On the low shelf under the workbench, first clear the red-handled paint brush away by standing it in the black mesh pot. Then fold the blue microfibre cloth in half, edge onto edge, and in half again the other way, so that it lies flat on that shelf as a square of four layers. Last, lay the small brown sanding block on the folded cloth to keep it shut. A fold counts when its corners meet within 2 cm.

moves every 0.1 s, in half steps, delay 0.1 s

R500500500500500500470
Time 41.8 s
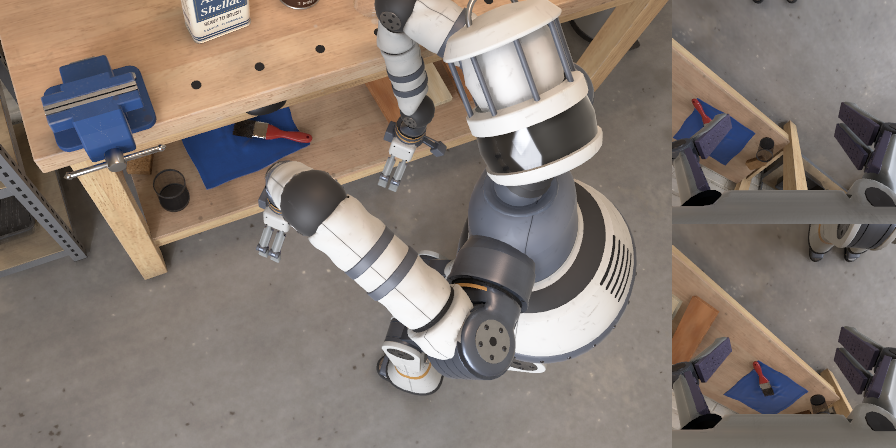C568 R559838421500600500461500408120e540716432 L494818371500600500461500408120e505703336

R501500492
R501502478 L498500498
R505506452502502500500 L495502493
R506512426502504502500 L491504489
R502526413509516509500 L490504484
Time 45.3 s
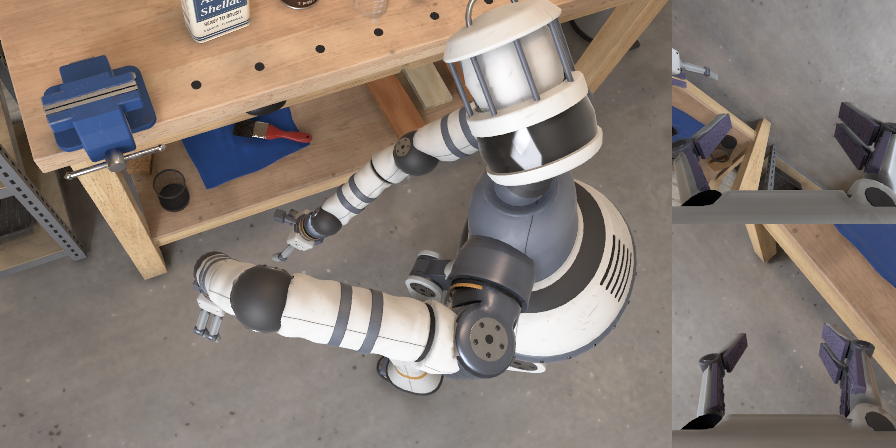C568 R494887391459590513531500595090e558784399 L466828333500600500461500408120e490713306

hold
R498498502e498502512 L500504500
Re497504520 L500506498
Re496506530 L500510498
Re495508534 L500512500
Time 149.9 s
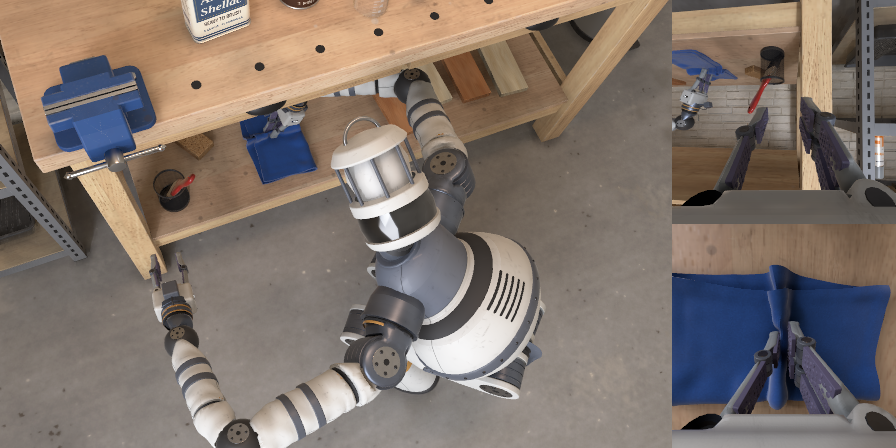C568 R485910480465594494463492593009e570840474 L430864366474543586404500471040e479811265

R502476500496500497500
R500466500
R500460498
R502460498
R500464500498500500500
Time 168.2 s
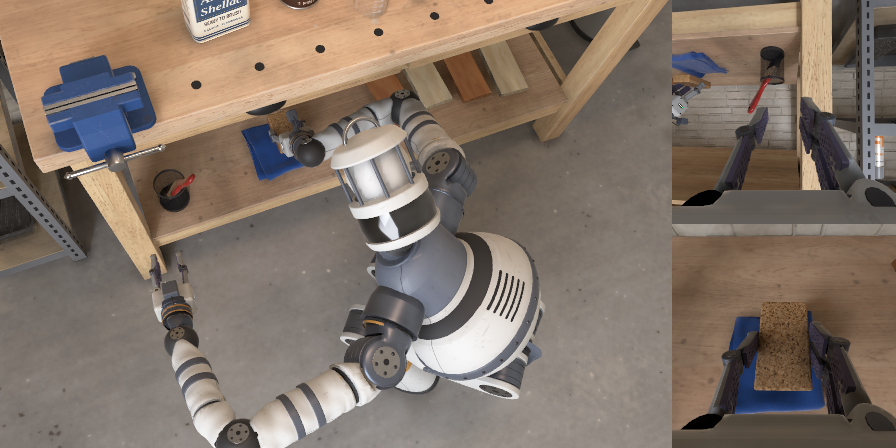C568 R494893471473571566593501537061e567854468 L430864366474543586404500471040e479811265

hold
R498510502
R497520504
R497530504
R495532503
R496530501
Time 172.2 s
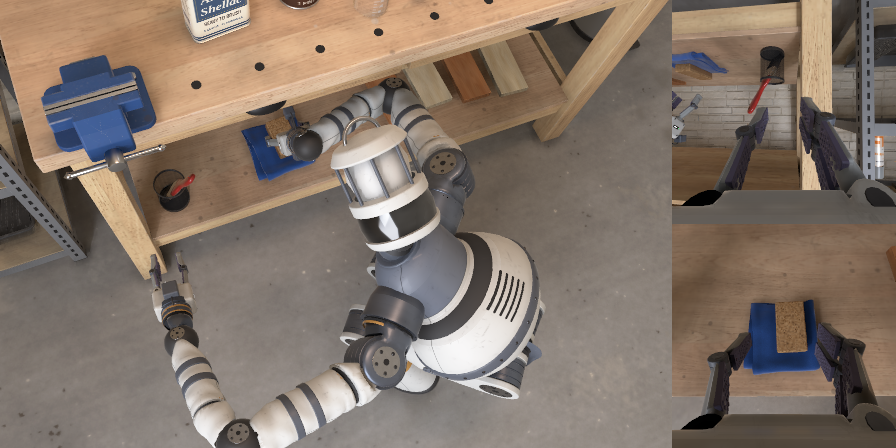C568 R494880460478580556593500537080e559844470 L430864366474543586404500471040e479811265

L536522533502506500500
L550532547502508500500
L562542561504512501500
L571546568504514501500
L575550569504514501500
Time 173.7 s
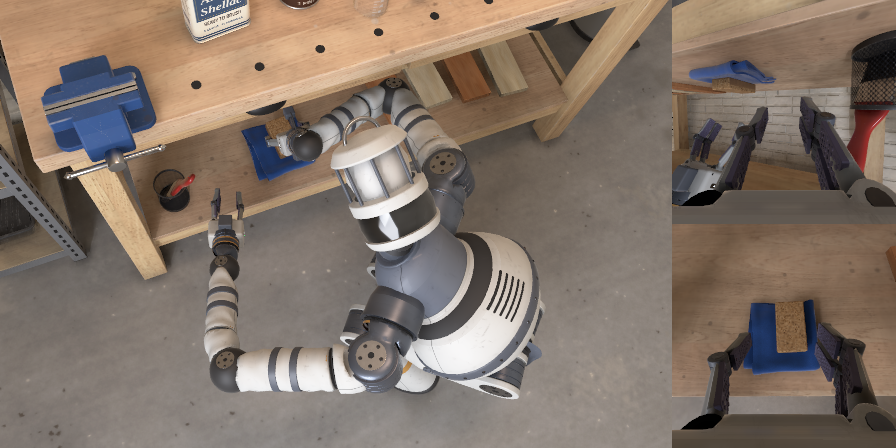C568 R494880460478580556593500537080e559844470 L459890421497537593400501496040e470842303

L499528607502506502500
L498528599502504502500e539522614
L498524587502502500500
L497516566
L498510542500500502500
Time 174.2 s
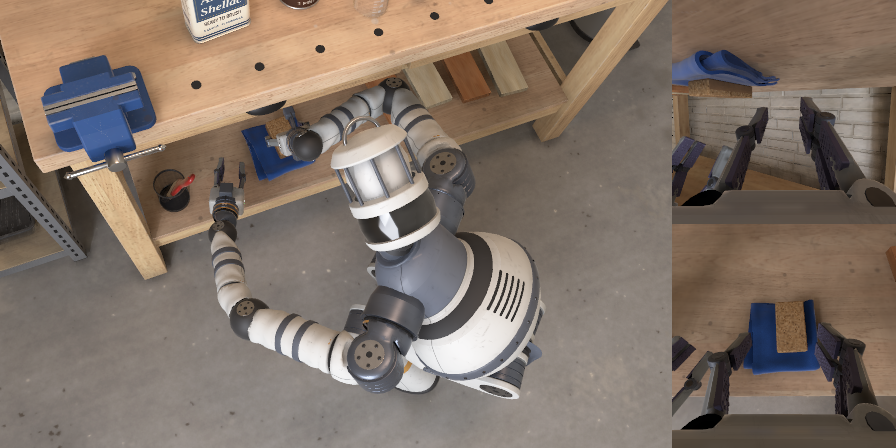C568 R494880460478580556593500537080e559844470 L459897445502535594400501502040e479848331

L497504520
hold
hold
L500500500
hold
R499508504502498500500
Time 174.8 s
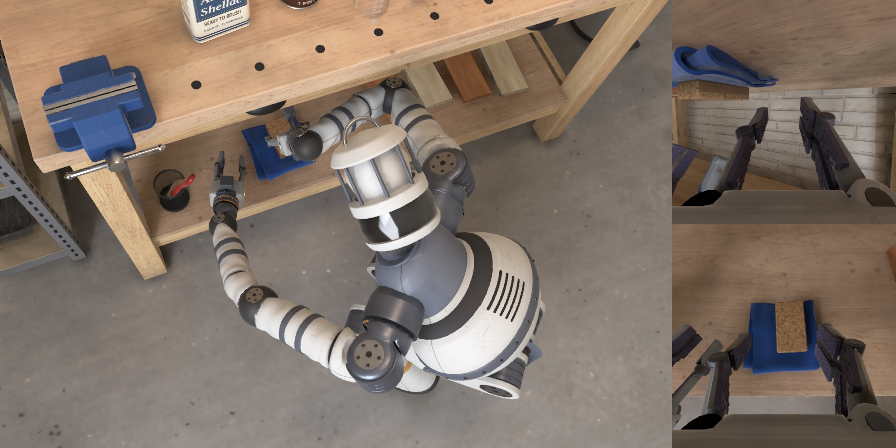C568 R494880460478580556593500537080e559844470 L459897449502535594400500502040e483849338

R498520514506498503500e509490507
R498540528510498503500e517494508
R498558540513498506500e525504508
R500570544515496506500
R498568540513496506500
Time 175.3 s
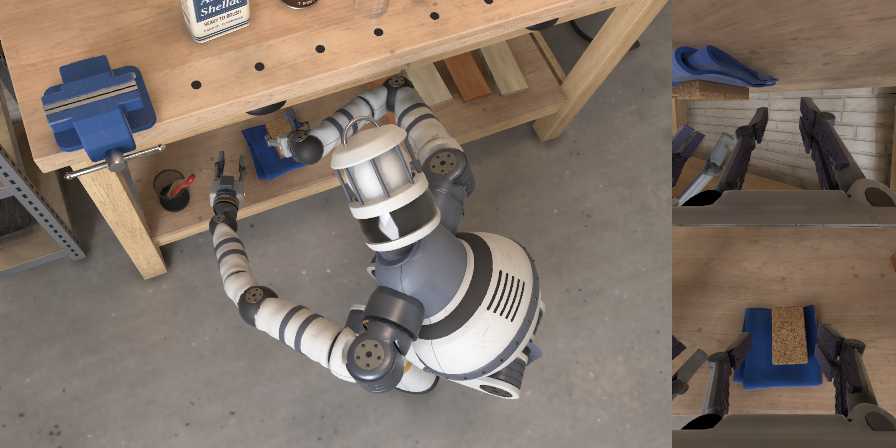C568 R493887465475576560593500538080e561844471 L459897448502535594400500502040e483849338

R498560530509498505500
R497550520
R496540512
R497530508
R499520506
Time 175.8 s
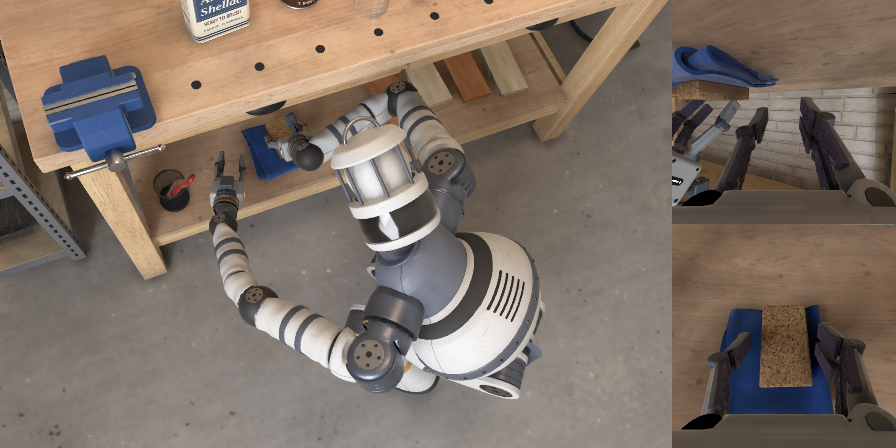C568 R493902472472571565592500539080e565848470 L459897449502535594400500502040e483849338

hold
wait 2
R500500500500500500460
R500500500500500500460
R500500500500500500460
hold
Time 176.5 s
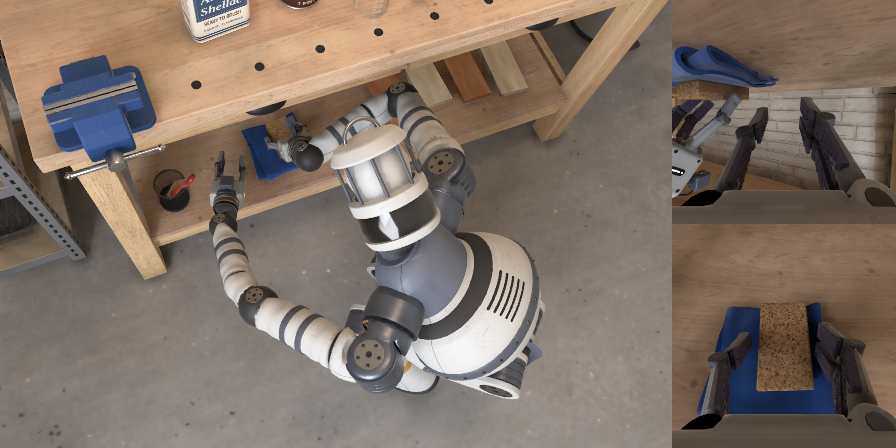C568 R493903472472571565592500539080e565849470 L459897449502535594400500502040e483849338

R500500500500500500460
R500500500500500500460
R500500500500500500490
R500500500500500500490
R500500500500500500490
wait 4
R500502500
R500504500
R504504499
R508504497
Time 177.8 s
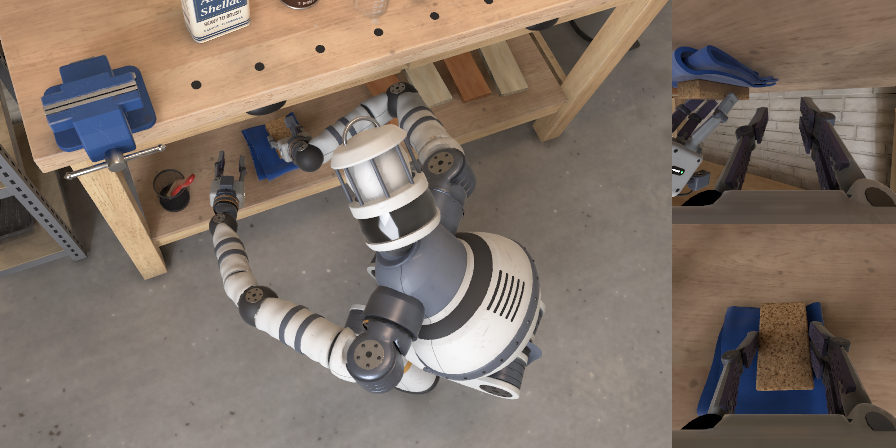C568 R493904472472571565592500539061e565849470 L459897449502535594400500502040e483849338

R517502496
R521502495
R517502496
hold
hold
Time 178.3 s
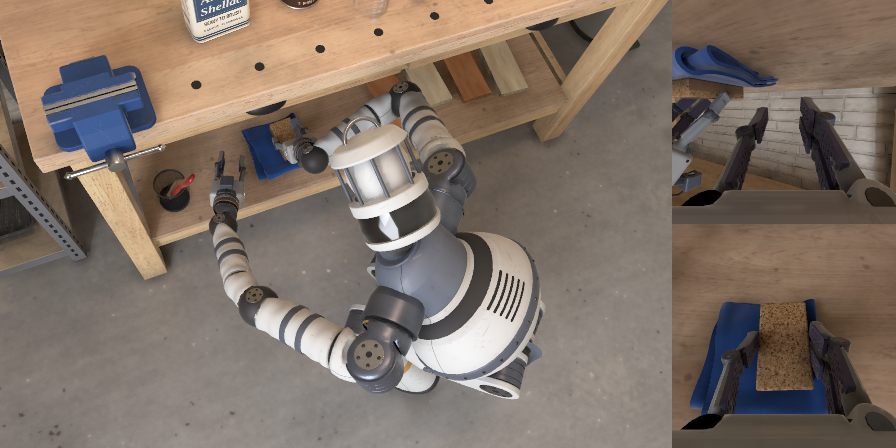C568 R496904471472571565592501539061e567849471 L459897449502535594400500502040e483849338

hold
hold
R494496499
R486490500
R480490499
R480494499
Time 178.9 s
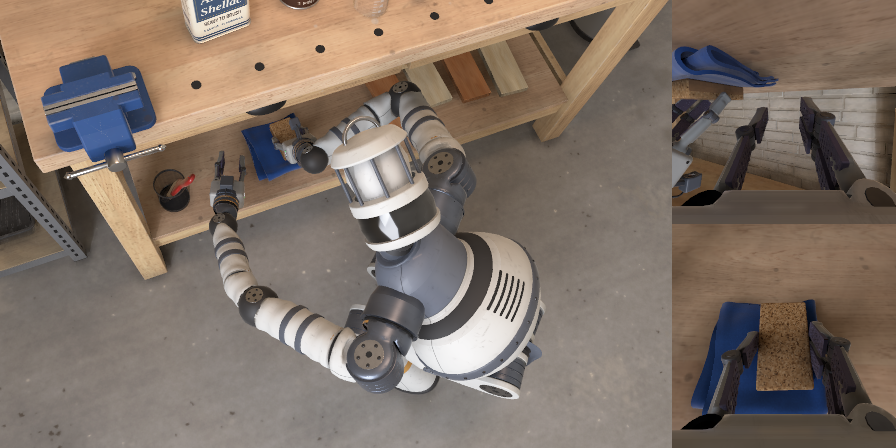C568 R495903471472571565592500539061e566848471 L459897449502535594400500502040e483849338

R482502498
R484504500
R490504499
hold
hold
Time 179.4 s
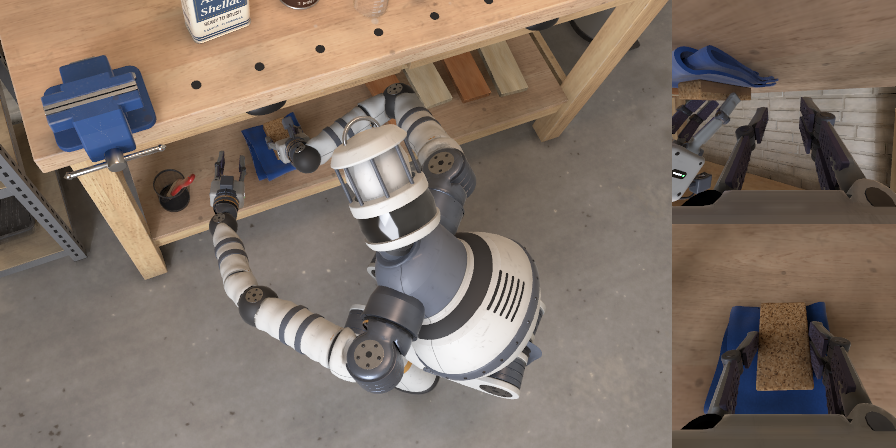C568 R491903471472571565592500539061e563849469 L459897449502535594400500502040e483849338

R500500500500500500517
hold
hold
hold
hold
hold
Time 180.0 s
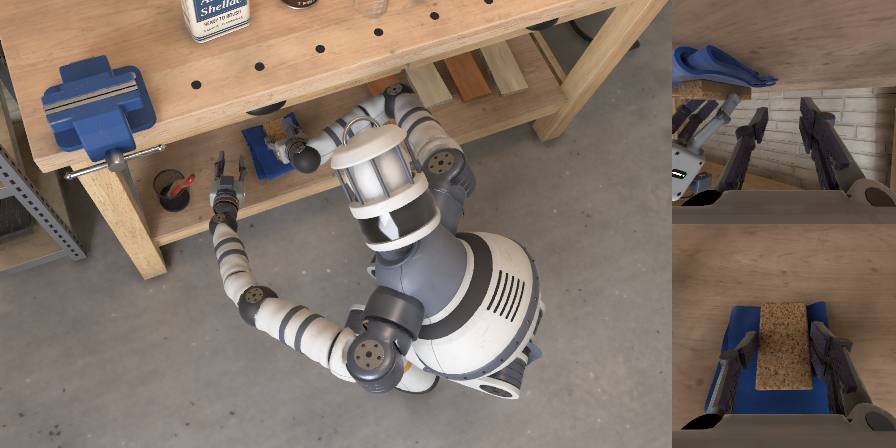C568 R491903471472571565592500539065e563849469 L459897449502535594400500502040e483849338

hold
hold
R508504489503500494500
R513508478506500489500
R518510472506500487500
R516508474506500489500
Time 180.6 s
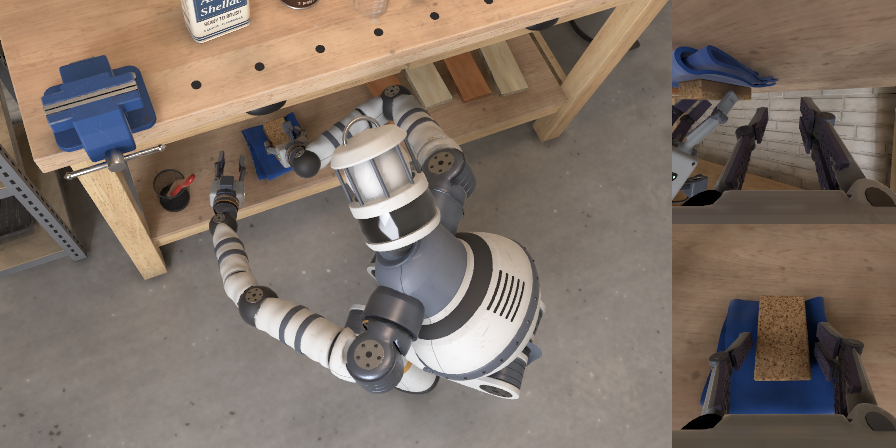C568 R493904468475571566592495539079e562850469 L459897449502535594400500502040e483849338

R510506483503500492500
hold
hold
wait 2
R500506500
R500512500
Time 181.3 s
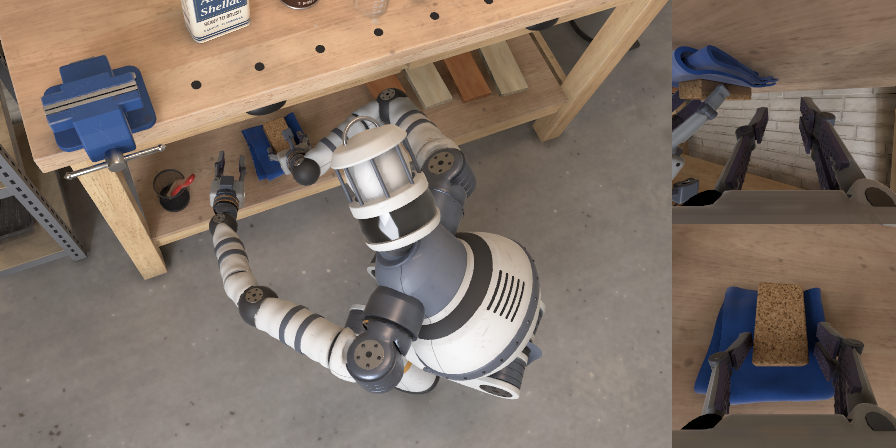C568 R494905466478570568591491539079e560851467 L459897449502535594400500502040e483849338

R500516500
R500512500
R500508500
R500506500
hold
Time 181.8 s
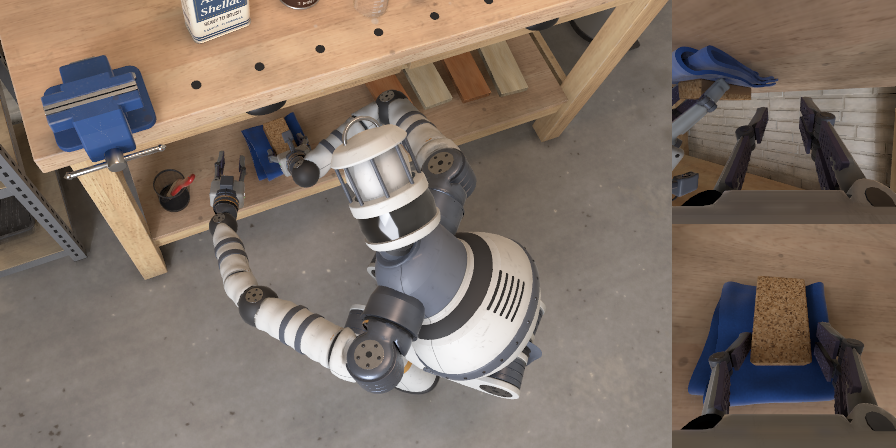C568 R494908466478570568592490539079e559852466 L459897449502535594400500502040e483849338

R500504500
hold
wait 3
R502502498
R508502497500500498500
R515504494
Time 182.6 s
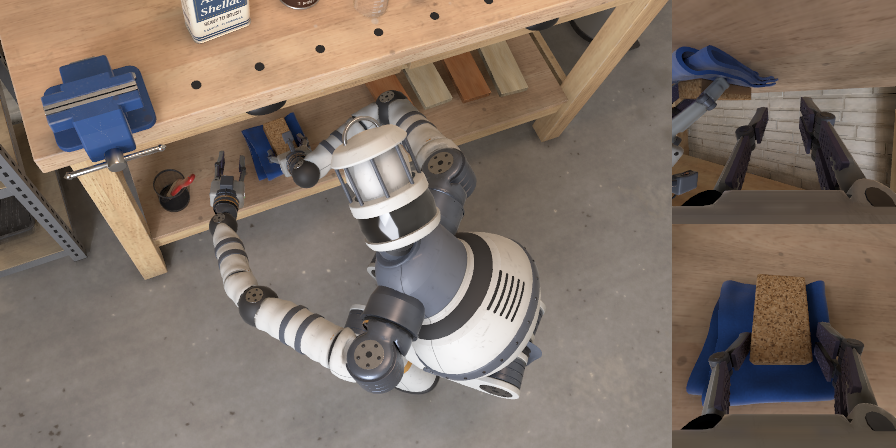C568 R495908465478570568592491539079e559853466 L459897449502535594400500502040e483849338

R523504491
R523502491
hold
hold
hold
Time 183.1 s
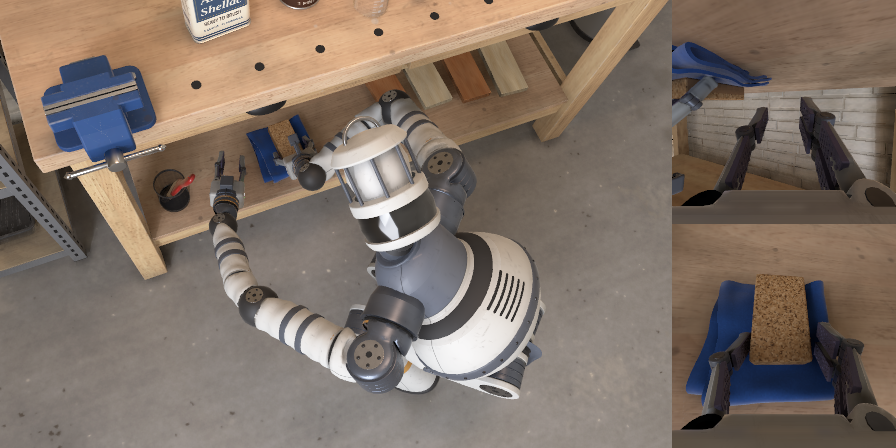C568 R498908464478570568591490539079e561853467 L459897449502535594400500502040e483849338

hold
R502504500498492498500
R500504500496484497500
R500504502496478497500
R500502502496476499500
R500502502496474497500
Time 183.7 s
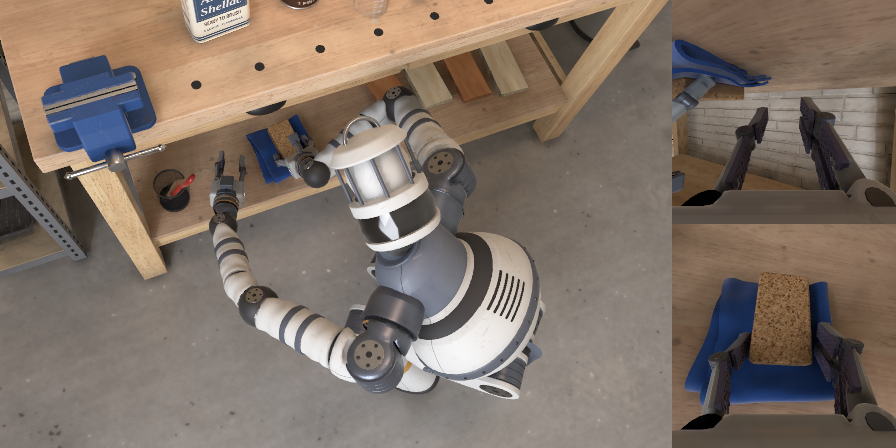C568 R498909464474571565588490547079e564851469 L459897449502535594400500502040e483849338

R500504500494472497500
R498504502494470497500
R500504502494470497500
R498502502494468497500
R498502502495466495500
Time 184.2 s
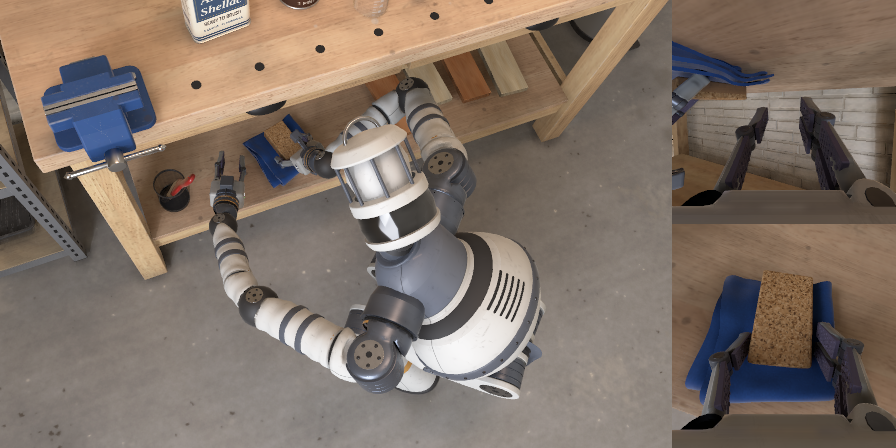C568 R498909464460575554573490568079e571847472 L459897449502535594400500502040e483849338

R498504502497464495500
R498504500497462495500
R499504496495462495500
R501504494495462495500
R501504492495462495500
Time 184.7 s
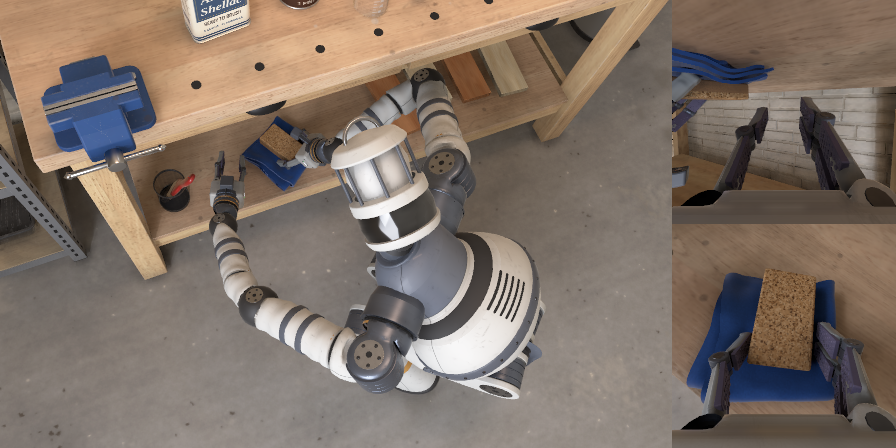C568 R497909464450578538550490586079e579841475 L459897449502535594400500502040e483849338

R501502492497462494500
R499502490497462494500
R500504488497460494500
R500504484497462494500
R502504484497462494500
